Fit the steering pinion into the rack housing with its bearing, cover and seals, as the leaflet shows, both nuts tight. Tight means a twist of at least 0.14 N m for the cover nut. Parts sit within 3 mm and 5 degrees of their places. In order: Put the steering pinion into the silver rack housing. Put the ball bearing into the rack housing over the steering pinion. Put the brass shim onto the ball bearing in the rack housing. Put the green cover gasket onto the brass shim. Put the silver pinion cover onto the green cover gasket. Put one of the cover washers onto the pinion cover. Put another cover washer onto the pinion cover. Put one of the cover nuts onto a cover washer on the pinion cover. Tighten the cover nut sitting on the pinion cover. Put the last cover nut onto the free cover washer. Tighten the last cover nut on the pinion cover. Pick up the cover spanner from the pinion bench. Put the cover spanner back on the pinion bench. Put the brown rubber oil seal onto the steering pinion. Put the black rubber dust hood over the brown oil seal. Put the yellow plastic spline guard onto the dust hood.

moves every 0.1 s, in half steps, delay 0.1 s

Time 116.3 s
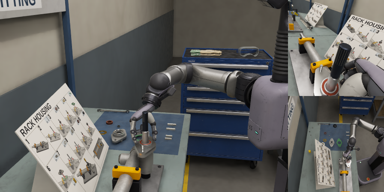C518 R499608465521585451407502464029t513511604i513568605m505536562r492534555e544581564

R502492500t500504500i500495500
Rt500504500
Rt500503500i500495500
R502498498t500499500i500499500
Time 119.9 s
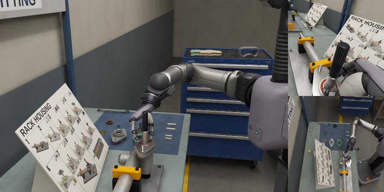C518 R499609465520585451407502465010t516524604i513558605m505536556r492534551e544582564

R503478495t498491501i500506500m500500505
R499476504t499490501i500508501r500500503
R494480518i500505500
R486482538t500495500i500504500
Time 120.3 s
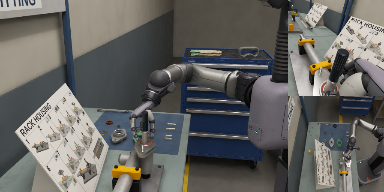C518 R499606465521585451407502464020t513516604i513563605m505536562r492534555e543581564

R482478555
R475480571504504501500t500497500i500503500
R470488587509512502500
R468500595513518503500
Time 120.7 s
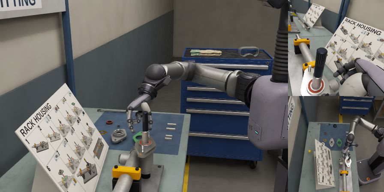C518 R496603474520585451406502465027t513512605i513567605m505536562r492534555e548580568

R469508599515522505500e540504534
R472512601517524504500t500499500i500501500
R472514603519524504500
R472512601519524504500i500501500
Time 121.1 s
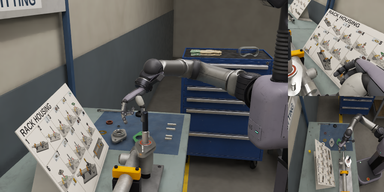C518 R489604492512589457403502477029t512510605i513568605m505536562r492534555e555580575

R467510600519524504500
R464512596519524504500t500499500i500501500
R463516599519524504500
R458526594519524502500
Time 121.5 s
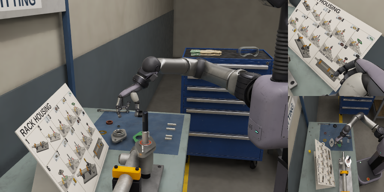C518 R483606512504594466400502493030t512510605i513569605m505536562r492534555e561580578

R452538585520522499500e496512499
R445546576522520499500
R441548573522518499500
R437546576522518499500
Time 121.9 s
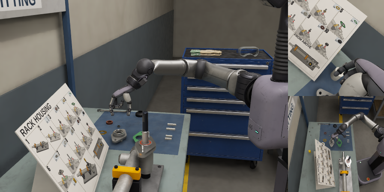C518 R474613528500598478400502507031t512509605i513569605m505536562r492534555e561581579

R435546576522518497500
R437546574522518497500
R440544571522516497500
R448544561518514500500
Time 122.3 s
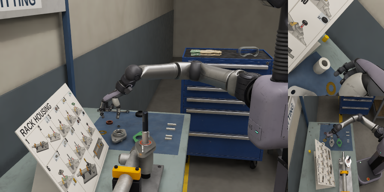C518 R462622543500600491402502518031t512509605i513569605m505536562r492534555e555582575

R459548546513510501500
R470546529508506500500
R480540519
R488526509e491516490
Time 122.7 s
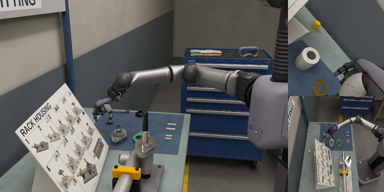C518 R454631553501600500403501525031t512509605i513569605m505536562r492534555e549584570

R495514503500500502500
hold
hold
hold
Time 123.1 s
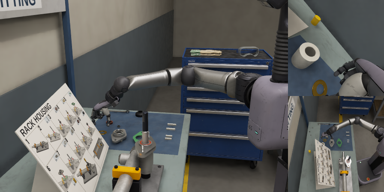C518 R452634554501600501403501525031t512509605i513569605m505536562r492534555e548586569

hold
Rt500498500i500503500
Rt500492501i500509501
Rt500485500i500515500
Rt500484498i500515498
Rt500488498i500510498
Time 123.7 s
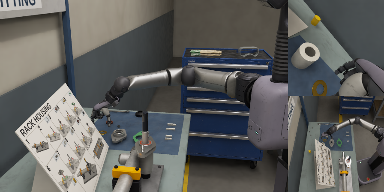C518 R452634554501600501403500525044t512501606i513579606m505536562r492534555e548586569

hold
hold
hold
hold
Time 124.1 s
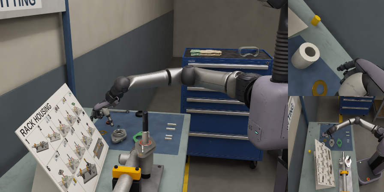C518 R452634554501600501403500525060t512490603i512589604m505536562r492534555e548586569

R502504498t500507501i500494501
R502510498t500511499i500487496
R502516500t500514494i500484490
R502516500t500513487i500488487
R504510499t501509494i500498499
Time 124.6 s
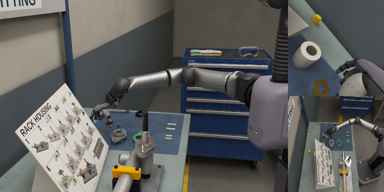C518 R452636554501600501403501525042t512501602i513575600m505536562r492534555e548586569

Rt500506498i500496500m500500499r500500499
Rt500501497i500498497m500500501r500500501
Rt500500499i501498498m499500500r500501500
Rt500504499i501496499m500500498r500501498
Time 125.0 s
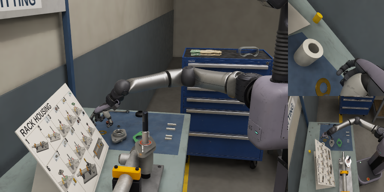C518 R452638554501600501403500525029t513510595i513568595m505536562r492534555e548587569

Rt500500497i500501498m500501500r500500499
Rt499500500i500499499
Rt500504499i500496497m500500499r500500499
Rt500499499i500503500m500500501r500500501
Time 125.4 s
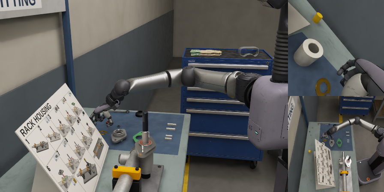C518 R452638554501600501403500525029t513511593i513567593m505537562r492534554e548587569

R502500500t500498498i500503499
R500510502
R501522504
R500528502
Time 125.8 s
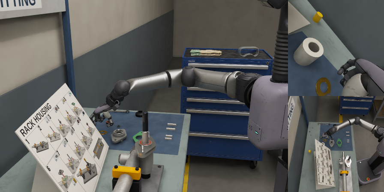C518 R452639555501600501403500525030t513510591i513569592m505537562r492534555e548587569

R500528502
R502524500
R502520498
R501514496
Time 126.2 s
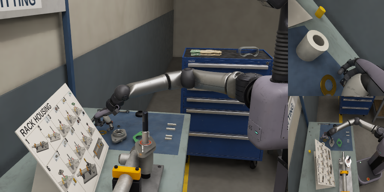C518 R452644555501600501403501525031t513509591i513569591m505537562r492534555e548588569

R501510496
R503508497
R504506499
hold
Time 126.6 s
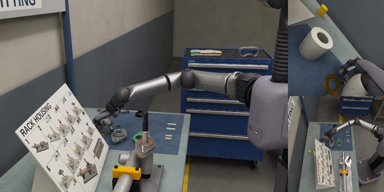C518 R452646555500600501403500525031t513510591i513569591m505537562r492534555e548589568

hold
Rt500504500i500495500
hold
Ri500495500
Rt501505500i501495500
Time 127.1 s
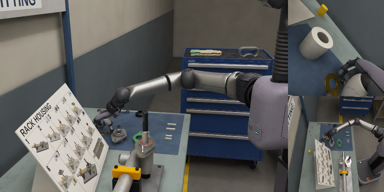C518 R452646555501600501403500525027t513512591i513566591m505537562r492534555e548589568

Ri501495500
Ri501495500
Rt500499500i500499500
Rt500502499i500496499m500500498r500500498
Rm500500497
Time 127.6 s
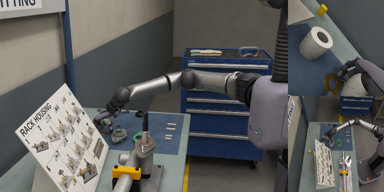C518 R452646555500600501403500525022t513514591i514562592m505537562r492534555e548589568

Rt500504499i500495499r500500497
Ri501495499m500500497
Rr500500498
Rm500500497r500500498
Rr500500498
hold
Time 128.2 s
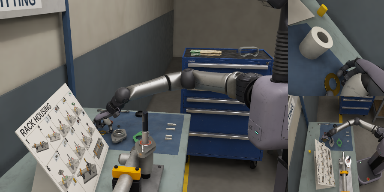C518 R452646555500600501403500525022t513515591i514562592m505537557r492534551e548589568

Rm500500498r500501498
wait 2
R500494498
R499486496
R499478496
R502476498
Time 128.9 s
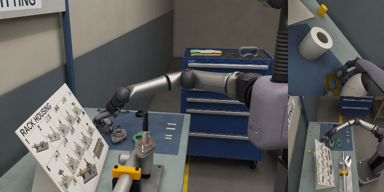C518 R452646555501600501403501525022t513515591i514562592m505537555r492535549e548589568

R504474499
R504474499
R502474500
R502476500
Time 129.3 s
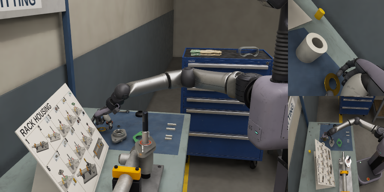C518 R452642555501600501403500525022t513515591i514562592m505537555r492535549e548587569

R502482500
hold
hold
R502498498
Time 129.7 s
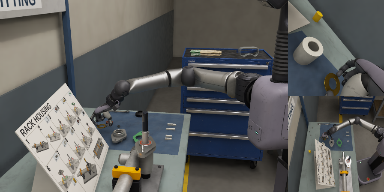C518 R452639555501600501403500525022t513515591i514562592m505537555r492535549e548586569

hold
R502496498
R503490495
R506480492500498500500e505502503
R510470490
R512464489500496500500
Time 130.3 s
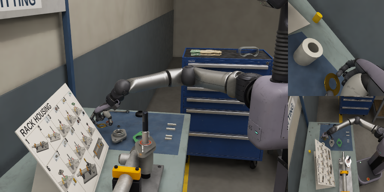C518 R452637555501600501403500525022t513515591i514562592m505537555r492535549e549586569

R513458485500496500500
R516450478500496500500
R519444473500494500500
R524438468500494500500
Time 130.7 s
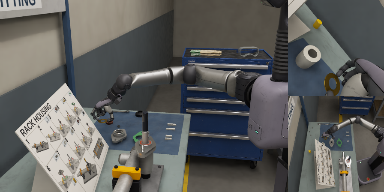C518 R454630552501600501403501523022t513515591i514562592m505537555r492535549e550584571

R530440458500492500500
R535444447500490500500
R538450442500488500500
R538452440500486500500
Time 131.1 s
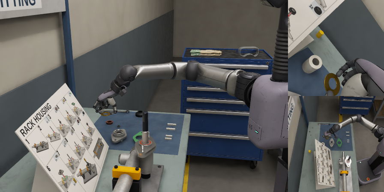C518 R459620545500600501402500518022t513515591i514562592m505537555r492535549e552581573

R536452441500486498500e502492502
R534448441500488498500t500503499
R533448439500488498500t500501500i501496499
R535444437500488500500m500500501r500500501
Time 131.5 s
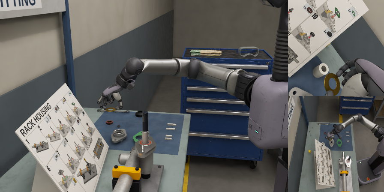C518 R466611535501600501400501510022t513515591i514562592m505537555r492535549e553579573

R537442436500486500500m500500502
R538442434500486500500i500497499r500500502
R541446435500488500500
R540448433500488500500e486484485
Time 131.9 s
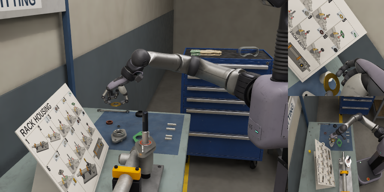C518 R472601523500600501400500502022t513514591i514562592m505537556r492535550e552575572

R538450434500488500500
R534450435500486500500
R534450435500486500500
R536450434500488500500
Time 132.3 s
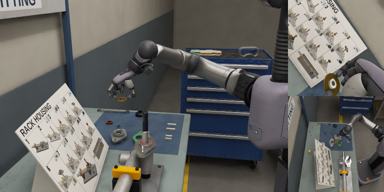C518 R479592512500600501400500494022t513515591i514562592m505537557r492535551e550572569

R538454432500488498500
R539462428500486498500e477480470
R534474425500486500500
R532490423500486500500
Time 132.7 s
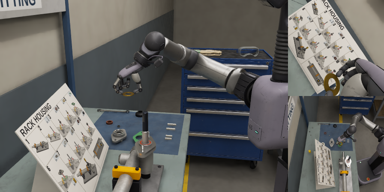C518 R486584499501600501401501486022t513515591i514562592m505537557r492535551e546567564

R529496422500486500500
R531496419500486500500e475488461
R529494422500486500500
R530496425500488500500
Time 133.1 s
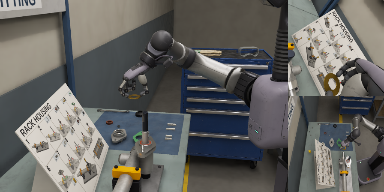C518 R491582485500600501403501477022t513515591i514562592m505537557r492535551e542564558

R530494432500488500500
R529494438500488500500e483490463
R524496445500490500500
R520504454
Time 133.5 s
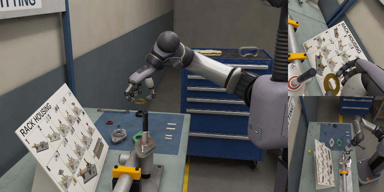C518 R496582473500600501405501469022t513515591i514562592m505537557r492535551e538562551

R514512464500496500500
R510516473
R506516482
R505512487
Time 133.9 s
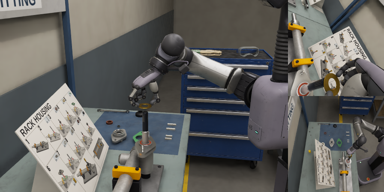C518 R499583466500600501406501466022t513515591i514562592m505537557r492535551e536561546

R504508491
hold
hold
hold
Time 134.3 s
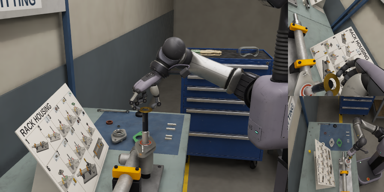C518 R500585464501600501406501466022t513515591i514562592m505537557r492535551e536562545

R502502500
R502506498
R502508498
R502506498
R502506498
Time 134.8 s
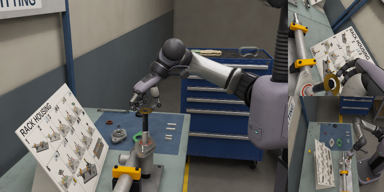C518 R500586464501600501406501466022t513515591i514562592m505537557r492535551e536562545

R503506497
R504508499e496510501
R504508499
R502508500
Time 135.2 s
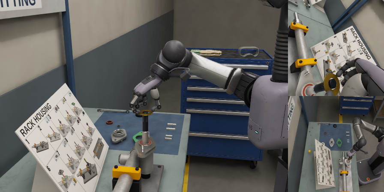C518 R500588464500600501406501466022t513515591i514562592m505537557r492535551e535563546

R500508498
R500506498
R502504498
R502502498
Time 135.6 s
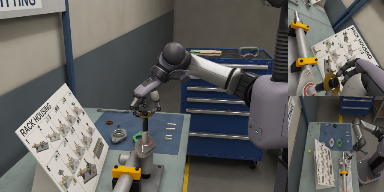C518 R500589464500600501406501466022t513515591i514562592m505537557r492535551e535564546

hold
hold
hold
R500498498
hold
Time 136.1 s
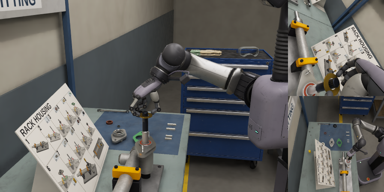C518 R500590464500600501406501466022t513515591i514562592m505537557r492535551e535564546

R500498498t499502499
hold
hold
hold
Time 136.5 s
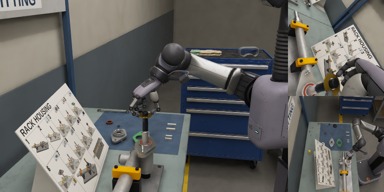C518 R499590464501600501406501466022t513515591i514562592m505537557r492535551e535564546

Rt500501500i500499500
Rt500499500i500501500
Rt500497500i500502500
Rt499496500i499504500
Rt500496500i499506500m500500503r500499502
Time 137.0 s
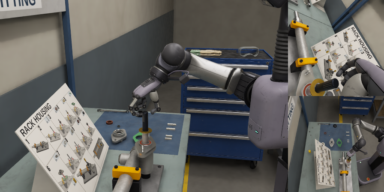C518 R499590464500600501406501466024t513513591i514563592m505537557r492535551e535564546

Rm500500504r500499503
Rt500499500m500500504r500499504
Rm500500503
Rt500500499
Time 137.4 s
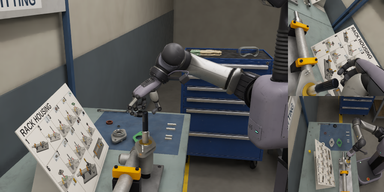C518 R499590464500600501406501466030t513510591i513568592m505537561r492534554e535564546

hold
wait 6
R502484500
R501468504t500498501i500502500
R497458515498502500500
